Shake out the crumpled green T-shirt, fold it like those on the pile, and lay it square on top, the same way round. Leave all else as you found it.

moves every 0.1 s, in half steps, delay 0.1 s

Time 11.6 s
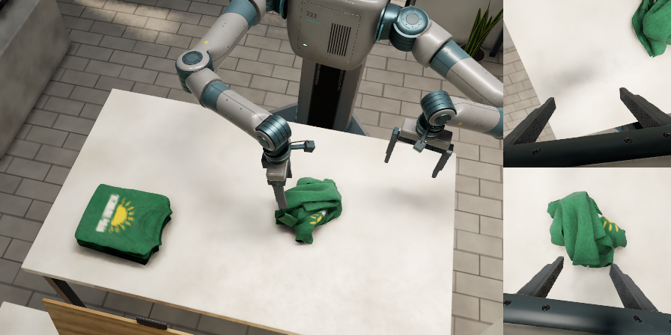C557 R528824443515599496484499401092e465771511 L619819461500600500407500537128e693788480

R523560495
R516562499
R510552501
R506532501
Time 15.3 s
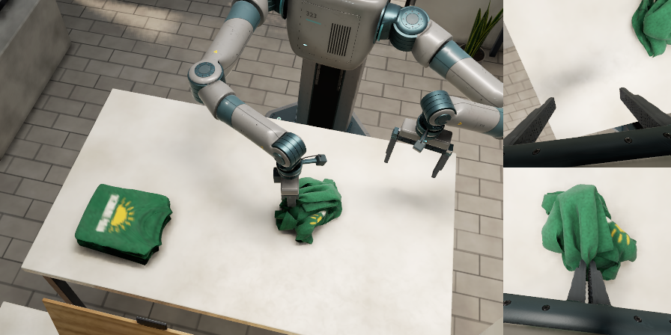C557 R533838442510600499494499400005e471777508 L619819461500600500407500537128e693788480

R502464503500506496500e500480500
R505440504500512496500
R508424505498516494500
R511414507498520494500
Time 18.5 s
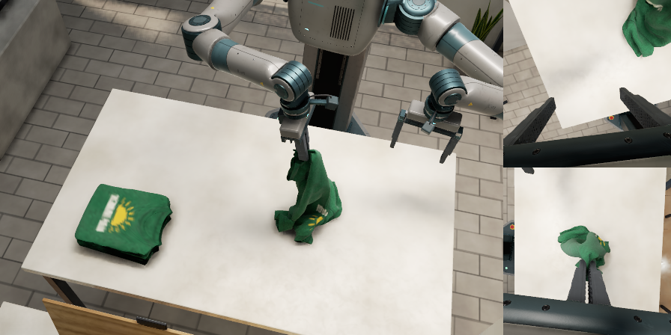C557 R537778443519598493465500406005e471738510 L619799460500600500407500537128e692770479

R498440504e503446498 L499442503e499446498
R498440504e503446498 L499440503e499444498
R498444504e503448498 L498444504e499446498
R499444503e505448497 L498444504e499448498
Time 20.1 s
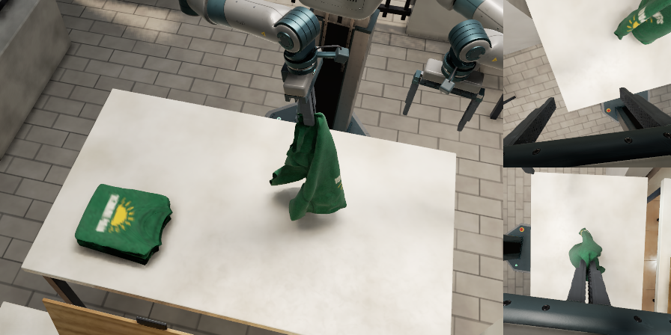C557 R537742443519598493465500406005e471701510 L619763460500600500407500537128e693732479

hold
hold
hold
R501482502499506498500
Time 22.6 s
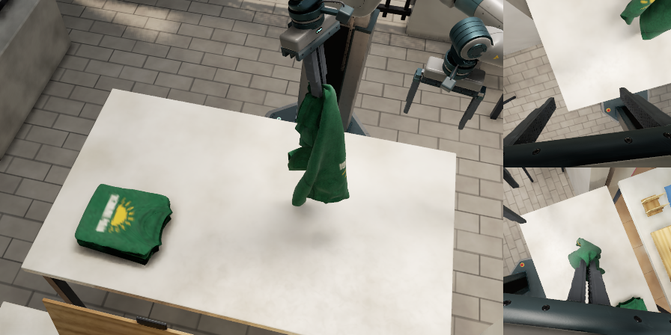C557 R540716441521595479431499427005e472684514 L619761460500600500407500537128e693730480

hold
hold
hold
hold
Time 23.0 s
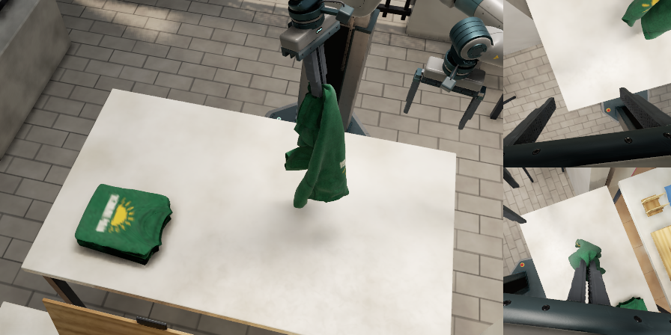C557 R540716442521595479431500427005e472684514 L619761460500600500407500537128e693730480

hold
hold
hold
hold
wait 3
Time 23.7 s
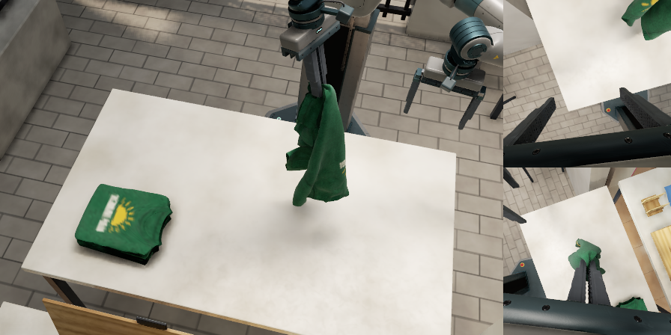C557 R540716442521595479431500427005e472684514 L619761460500600500407500537128e693730480

hold
hold
hold
hold
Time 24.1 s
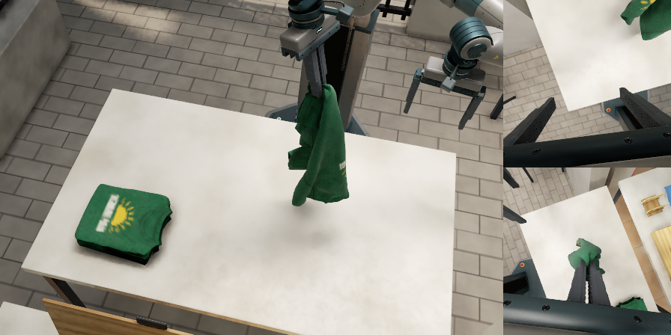C557 R540716442521595479431500427005e472684514 L619761460500600500407500537128e693730480

hold
hold
hold
hold
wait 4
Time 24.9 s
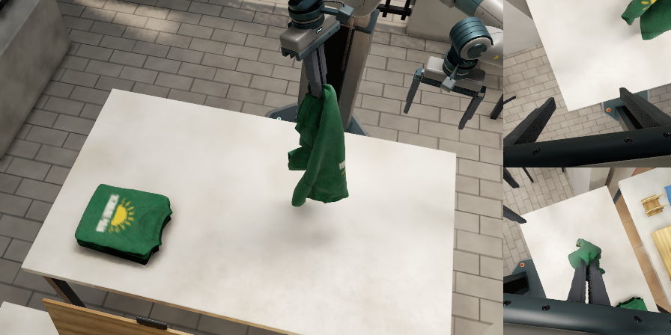C557 R540716442521595479431500427005e472684514 L619761460500600500407500537128e693730480

hold
hold
hold
hold
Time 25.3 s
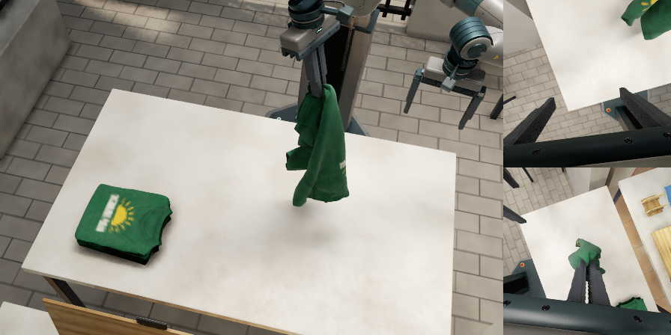C557 R540716442521595479431500427005e472684514 L619761460500600500407500537128e693730480

hold
R484498515500502500500
R464502530500504500500
R438504548500506500500
R417506564500508500500
R404504573502508499500e403514552
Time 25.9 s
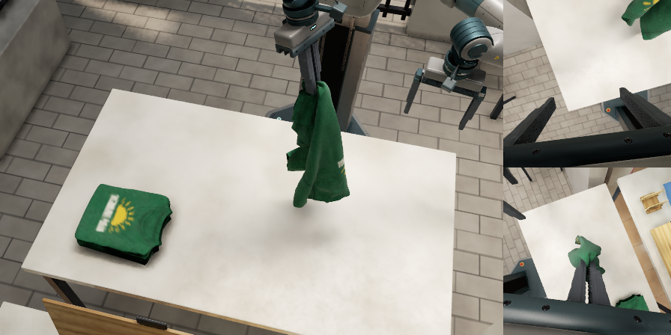C557 R535716445521595478430499429005e466685516 L619761460500600500407500537128e693730480

R397504577502508499500e401512560
R396504580502510499500
R398508581502510499500
R398510578502510499500
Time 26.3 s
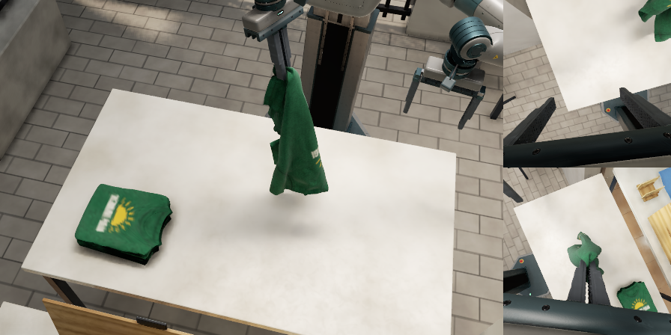C557 R519717457520595477427499432005e449687527 L619761460500600500407500537128e693730480

R397510577503508501500
R397508577503508501500
R397504577503508501500e425514583
R397506577500510500500
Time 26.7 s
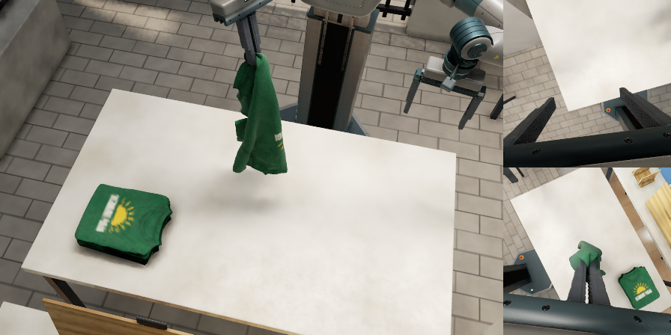C557 R502719470519595476423499436005e434691539 L619761460500600500407500537128e693730480

R397508577500510500500
R395510578500510500500
R393508577503508501500
R393508574503510501500
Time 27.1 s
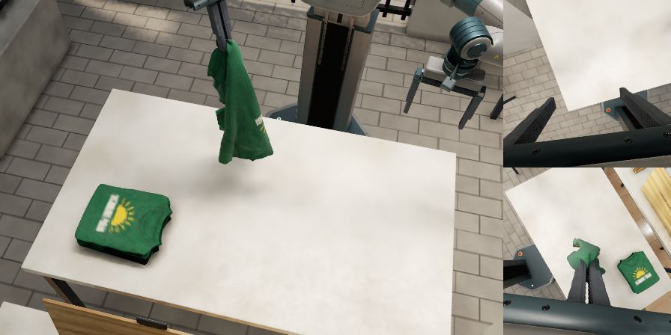C557 R486721482518595475420499440005e422695555 L619761461500600500407500537128e693730480

R397508572503510501500
R401510572500510500500 L499498503
R403508575500508500500e461522600
R401508579500508500500e466518604
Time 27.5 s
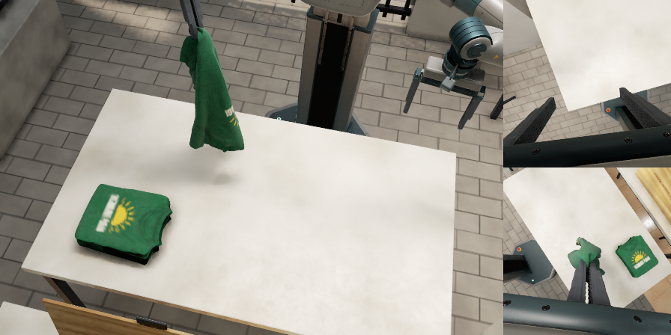C557 R468723494517595475417500444005e414699572 L618761460500600500407500537128e693730480

R403508578500510500500
R417506567
R436504552501506502500
R463502531501504502500
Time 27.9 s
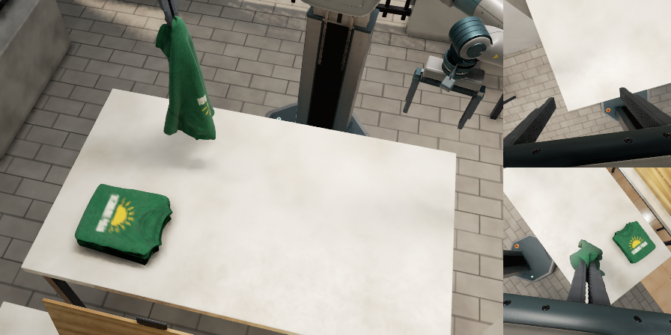C557 R452724507516595474415500448005e408703590 L618761461500600500407500537128e693730480

R484500515
hold
hold
hold
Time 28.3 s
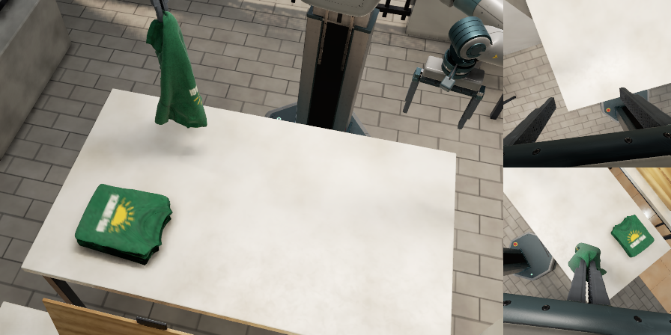C557 R448725511515595474414499449005e408704595 L618761461500600500407500537128e693730480

hold
hold
hold
R503498501
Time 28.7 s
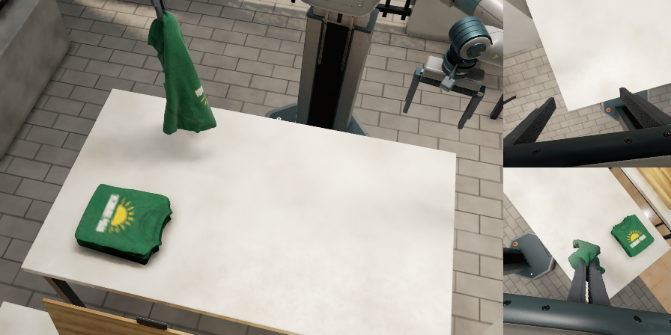C557 R448725511515595474414499449005e408704595 L618761461500600500407500537128e693730480

hold
R503500501
hold
hold
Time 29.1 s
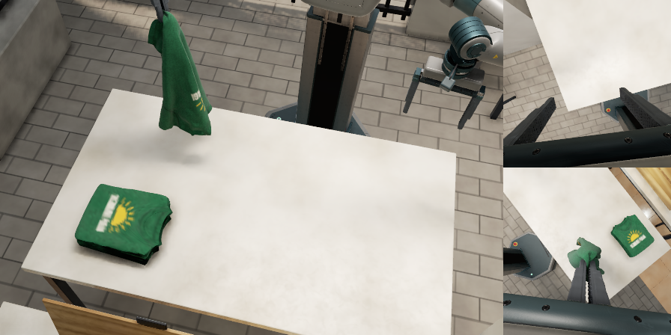C557 R448725510515595474414499449005e408704594 L618761461500600500407500537128e693730480

hold
hold
R504518500
R508540497
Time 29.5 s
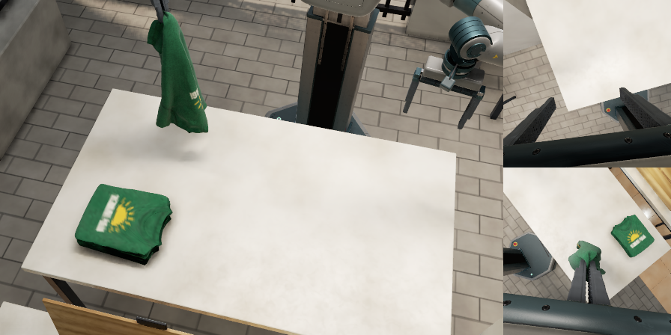C557 R448725510515595474414499449005e408704594 L618761461500600500407500537128e693730480

R516568495
R524588489
R535600480
R544602472
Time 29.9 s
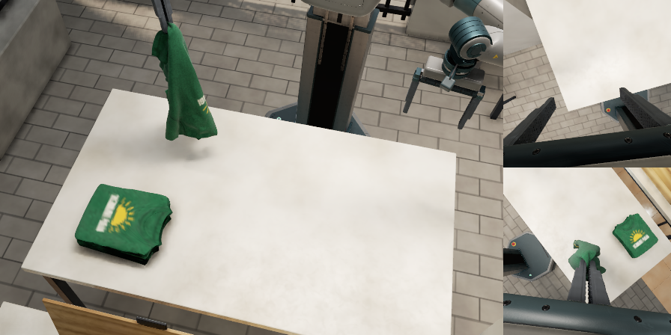C557 R450734509514596474414499449005e407708595 L618761461500600500407500537128e693730480

R554598461e505530459
R564592455e508528445
R572582450e513528430
R580574447e516528421
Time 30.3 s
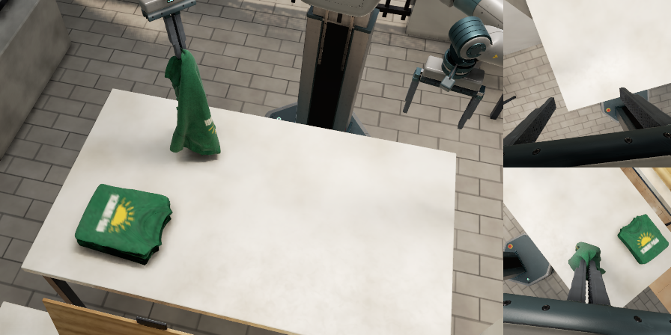C557 R458752503514596474414500449005e407714590 L618761461500600500407500537128e693730480

R579568445e522524415
R578562444
R577560442
R579554438
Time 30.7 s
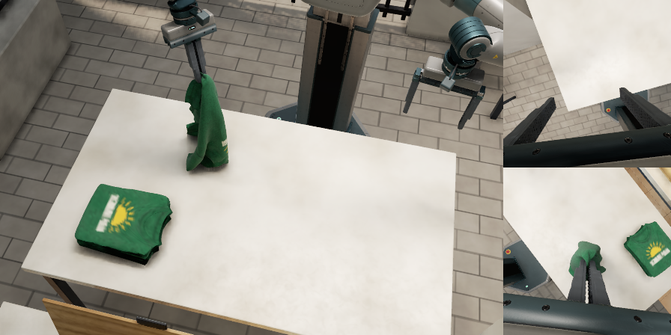C557 R470764493514596474414499449005e410718576 L618761461500600500407500537128e693730480

R584554438
R585554437
R584556435
R582556434
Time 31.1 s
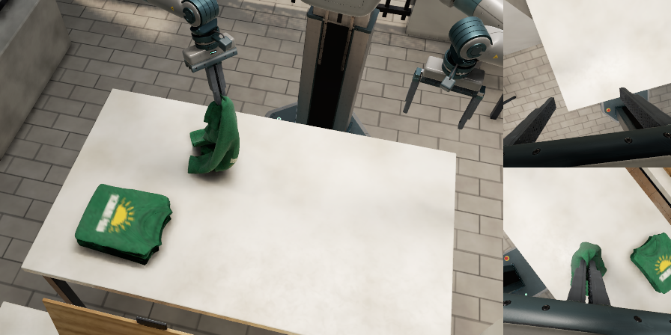C557 R484773482515596475414500449005e416723560 L618761460500600500407500537128e693730480

R581558437
R580560440e557536422
R579560441e561532424
R579558441
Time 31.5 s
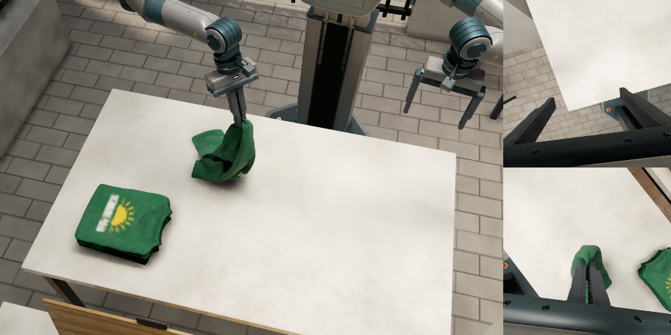C557 R497784471515596475414500449005e425729545 L619761460500600500407500537128e693730480

R580556440
R581554437
R578554436
R576558438
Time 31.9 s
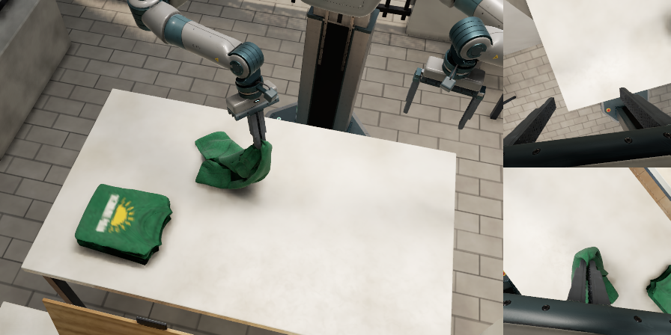C557 R511793460515596475414500449005e437734533 L619761460500600500407500537128e693730480

R575560436
R575562436
R577560435e591532445
R579556434e595528447
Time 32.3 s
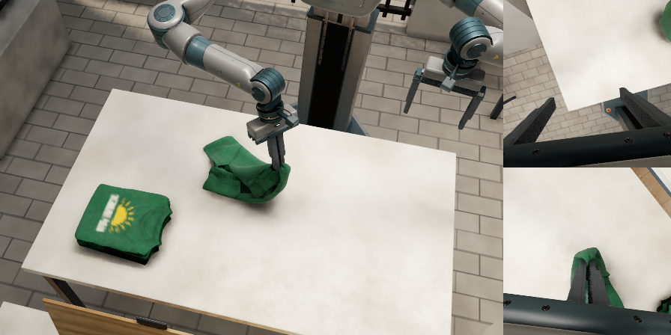C557 R523804448515596475414500449005e450740522 L619761460500600500407500537128e693730480

R577556435e596530454
R574558434e601532458
R574560434e606532462
R575560436
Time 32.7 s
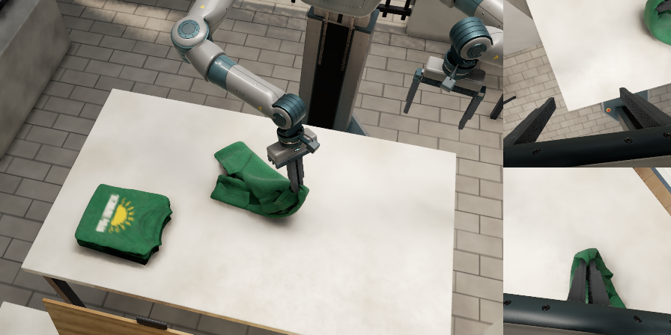C557 R536814437515596475414500449005e466745514 L619761460500600500407500537128e693730480

R576558438
R576558440
R574560441
R571560441
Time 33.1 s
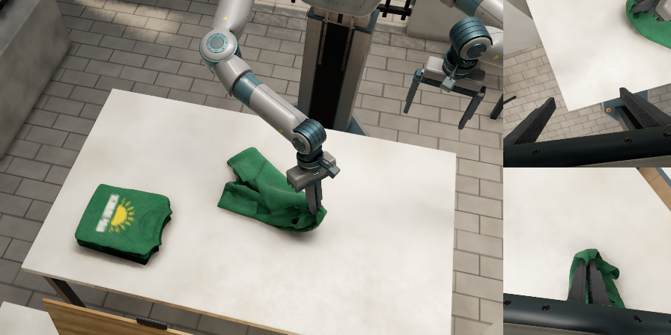C557 R549825426515596475414500449005e485750508 L619761460500600500407500537128e693730480

R561552450
R548538463
R528520480
R512508493
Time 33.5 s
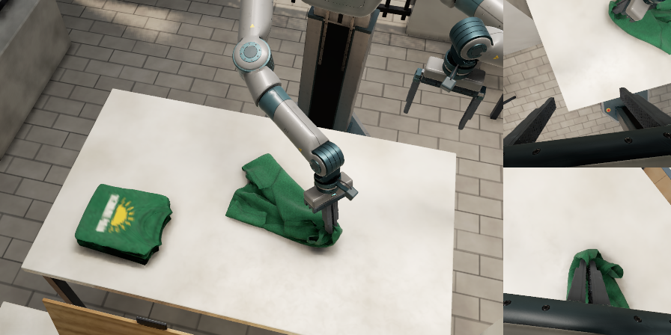C557 R560834416515596475414500449005e506754505 L619761460500600500407500537128e692730479

hold
hold
hold
hold
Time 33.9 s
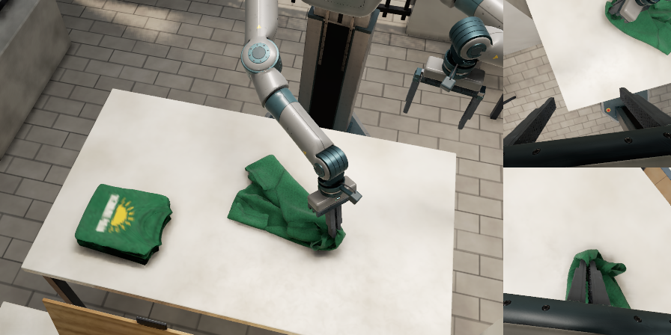C557 R562835415515595474414499449005e509754505 L618761460500600500407500538128e692730479

hold
hold
R496496505
hold
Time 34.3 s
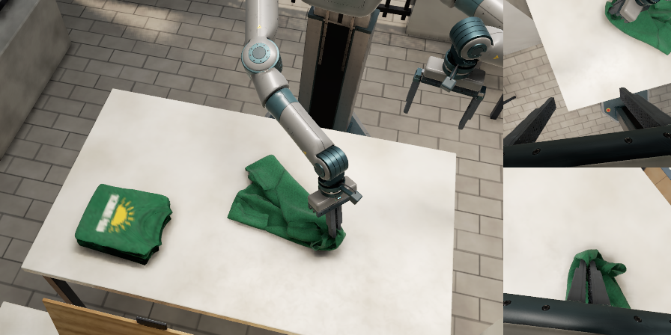C557 R562835415515595474414499449005e510754505 L619761460500600500407500537128e692730479

hold
hold
R499496503
hold
hold
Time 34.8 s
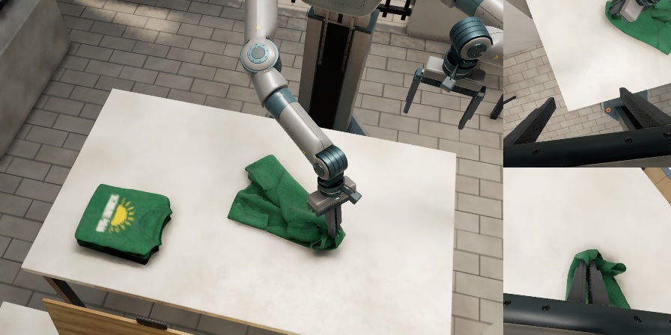C557 R562835415515595474414499449005e509754505 L619761460500600500407500537128e692730479

hold
R498496504500500500525
hold
hold
hold
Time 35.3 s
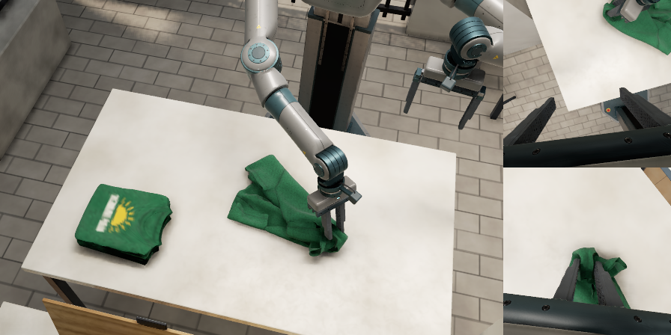C557 R561835415515595474414499449030e509754505 L619761460500600500407500537128e692730479

R500496504500500500525
R500494504
R500490504
hold
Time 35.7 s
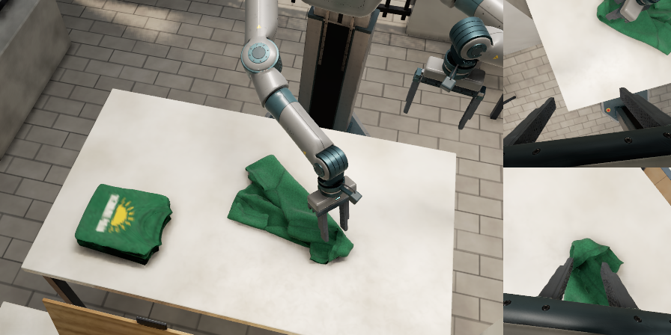C557 R562835415515596474414499449055e509754505 L619761460500600500407500537128e692730479

hold
hold
hold
R498478504499500498504
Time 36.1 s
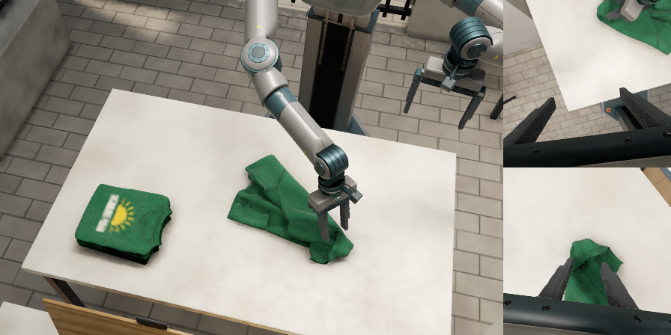C557 R562834415515596474414499449055e509754505 L619761460500600500407500537128e692730479

R497456507
R493426511e465462489
R486408519501498502510
R468408528505490504500
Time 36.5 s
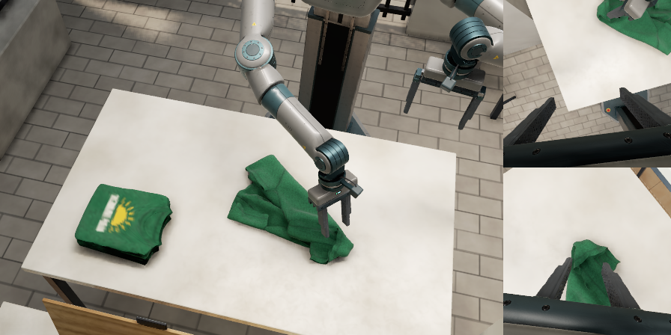C557 R561827416515595474414500449069e505751504 L619761460500600500407500537128e692730479

R449422539509480506507
R430444547510474508500
R416460551510470508506
R408472556511472507500
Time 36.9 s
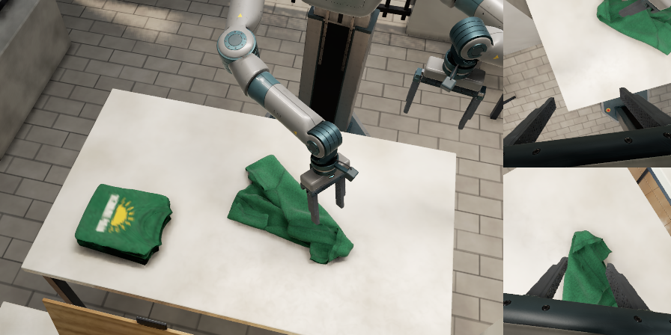C557 R553815421514597479420498440082e494744504 L619761460500600500407500537128e692730479

R405474560511472507508e416482517
R404480561511474507500e418482521
R401486560510472508509e419486525
R396496561511472510500e426490525
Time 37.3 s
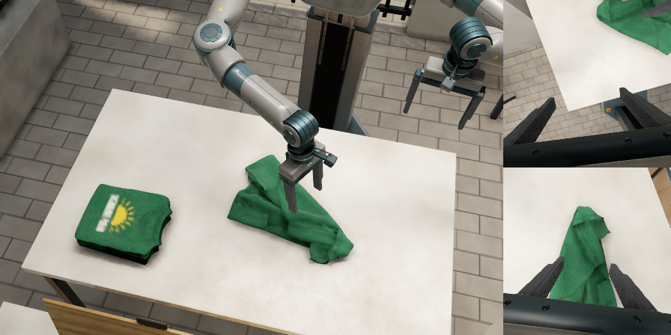C557 R538811431512598486430499429099e479741507 L619761460500600500407500537128e693730479

R396504561509472511509e427494530
R398514560509474511500
R400524559506474510508
R401532553506476510500
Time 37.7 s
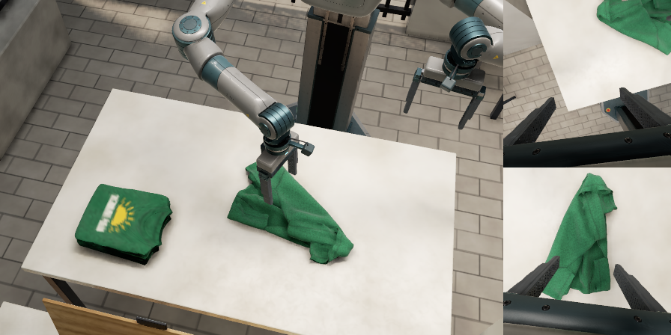C557 R521812440508599492442499418116e465739513 L619761460500600500407500537128e693730480

R403540549506476510508
R405546548506476510500
R409552550506478510504e455514533
R422546542505482508500
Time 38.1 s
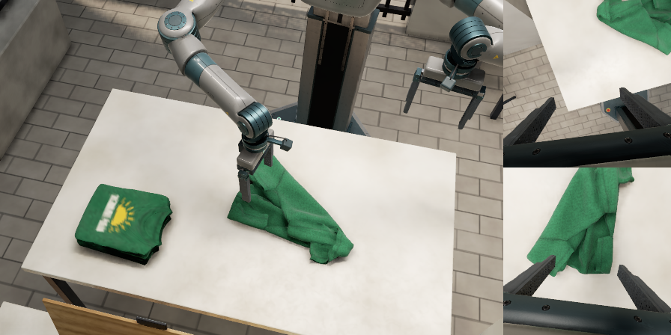C557 R505819449503600497455499411128e455742519 L619761460500600500407500537128e693730480

R440536533504486507500
R464522518
hold
R493502504501498502500
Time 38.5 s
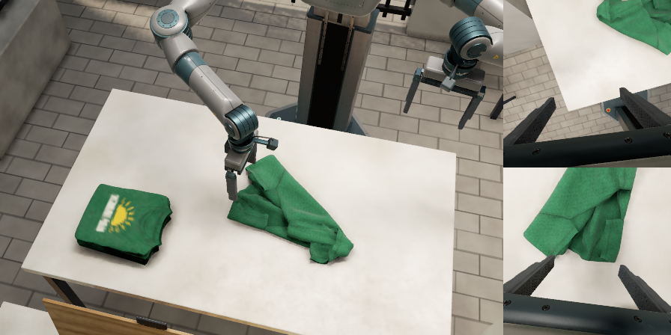C557 R496825454500600499462499408128e449743524 L619761460500600500407500537128e693730480

R498498504
hold
hold
R501498497499494498500 L480508510498502501500e490498492
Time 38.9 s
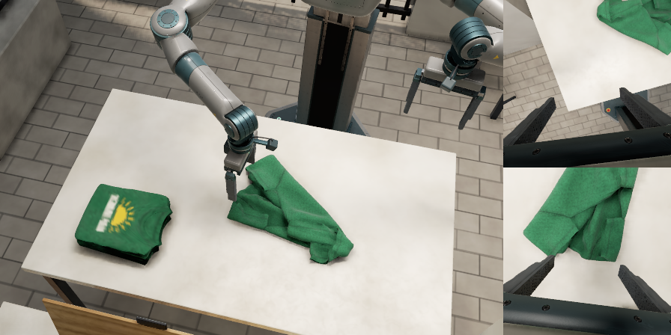C557 R496825454500600500462500407128e449743524 L619761460500600500407500537128e693730480

R500498493499486498500 L462520515498506501500e480494484
R501500487500476500500 L437538521497510502500e471484476
R501502483500468500500 L420552522497514502497e464482469
R502502480500464500500 L409560524497516502500e452478462
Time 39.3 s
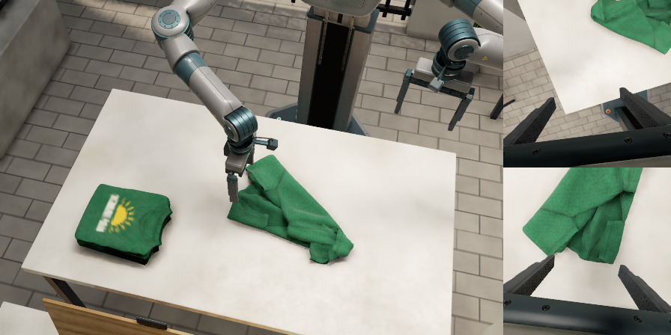C557 R496825452500600500471500404128e450743523 L612766462500600499409500541128e691729478

R501502478498462501500 L403562526495516503496e439494456
R503502479498460501500 L401562527495516503506e425514453
R503502479498460501500 L399566528495518503500e418534452
R503502479500460500500 L398568526496518505500
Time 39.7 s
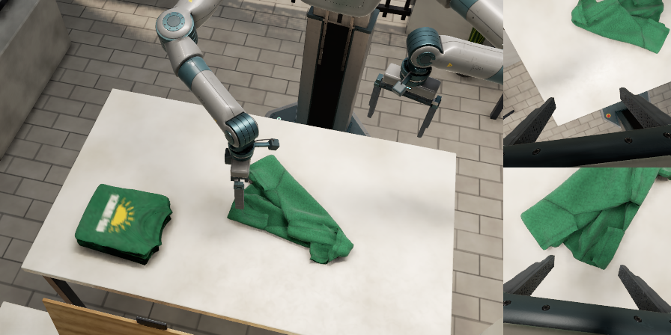C557 R496826448500600499493499400128e453743521 L596776466499600497413500549126e681727471

R503504479500460500500 L397568525496518505500
R504504481500460500500 L396564523495516503500
R503504482498460501500 L395562521495516503497
R506504484497460499500 L395562521495516503500
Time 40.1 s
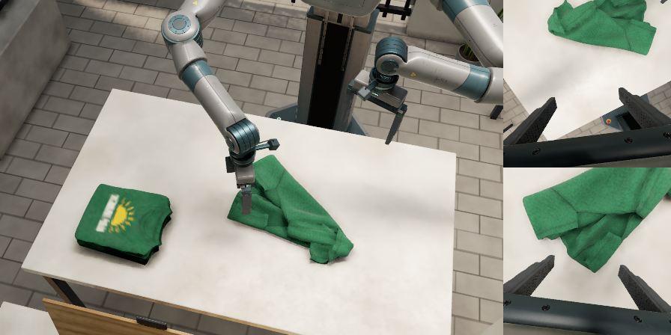C557 R497827444500600500516500401128e457743518 L579788470497600495418500558124e666735464

R508504486497460499500 L395564521495518503500
R509504487500460500500 L397566520495518503500
R508504490500460500500 L396566519496516505497
R509504492500458500500 L399566516496516505500
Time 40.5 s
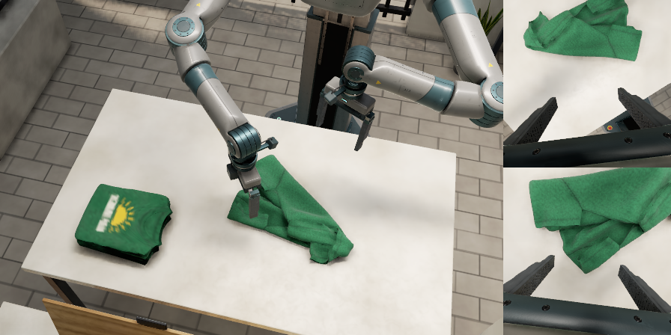C557 R498828441500600500539499408128e460743517 L562799473495600493424501565118e649743460

R510504494500458500500 L403566514496516505500
R510506494498458501500 L403564511496516505500e417540500
R510508494498458501500e521500489 L401562508496516505496e417536503
R509510492498458501500 L399562505496516505500e416534506
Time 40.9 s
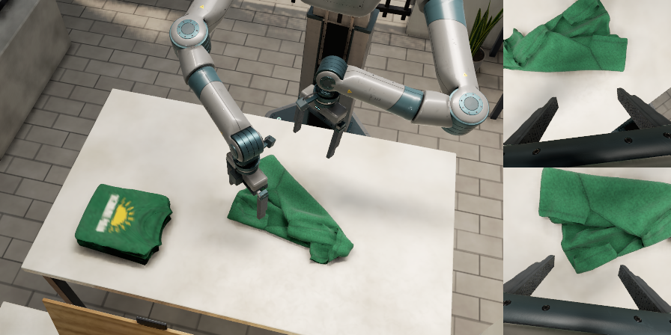C557 R500830440500600500560499420128e463744515 L546810476492599492431500572114e634752460

R507508493500456500497 L400564502496516505500
R508510495500456500500 L397568501494514506500
R507510496500456500496 L395568502494514506497
R510512496500458500506 L392568502496514505500
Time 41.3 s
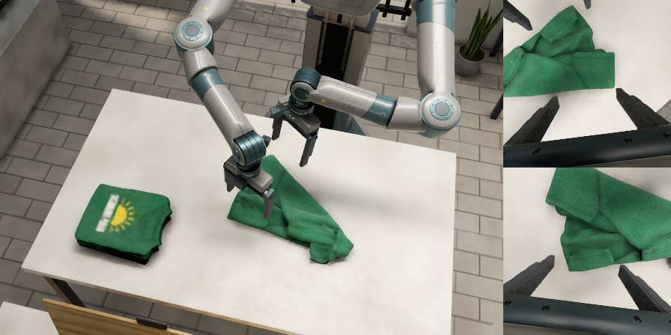C557 R501832438500600500578500438128e465744514 L529822476489599491437500578111e620757461

R510510496500458500500 L397566501496516505500
R508510497500464500500 L412556499496514505500
R506506498500472500500 L431542499496510505500
R506504501498482501500 L457524499
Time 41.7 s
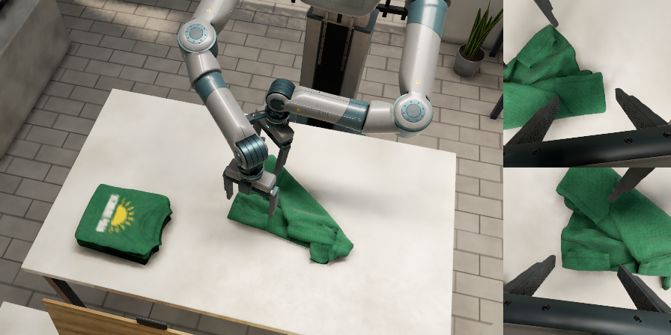C557 R502834437500600500590500457124e468745513 L512833476487599490444500583111e605763465

L478510499498502501503
hold
L500498500498500501496
hold
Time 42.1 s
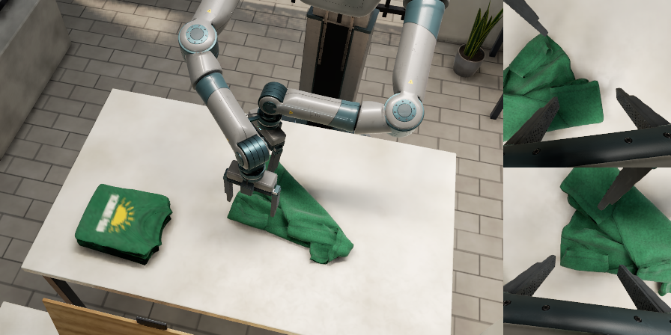C557 R503834437500600499593500463124e468746513 L508835476486598490445501584114e601765467

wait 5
R501498502 L502496503
hold
hold
hold
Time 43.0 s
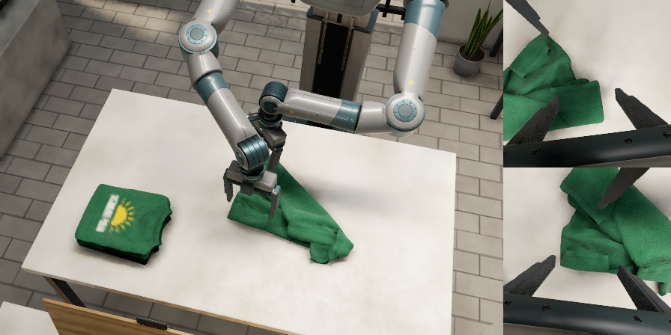C557 R503834437500600499593500462124e468746513 L508835476485598489445501584110e601765467

R501506502 L499506503500500500495
R501516502500500500503 L498514504497500499485
R504528502 L495528503495500496500
R505536504500500500495 L492536503492498495490e474510512
